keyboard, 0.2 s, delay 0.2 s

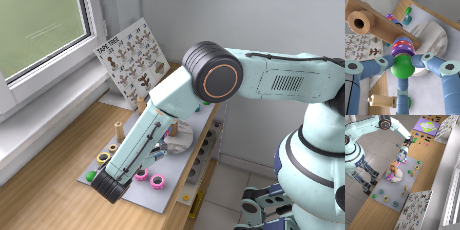R -60 585 598, 35 28 89, -1 95 -30, 28, tips 0 -21 145, 18 11 145, -20 12 146. Base. Camera 708, 0 63 78, 100 1 0

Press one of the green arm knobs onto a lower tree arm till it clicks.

> w1 x15
